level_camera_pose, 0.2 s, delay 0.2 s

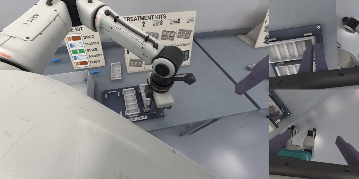R 267 161 84, 0 100 0, 85 0 -53, 128. L 79 428 203, -1 100 0, 18 0 -98, 7. Base. Head 32 55. Camera 483, 0 81 58, 100 0 0
R567540271500600500585500447128 L520607301499600500518500402007 B500500500 E500500

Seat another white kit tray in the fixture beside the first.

L520609301500600500518500402000
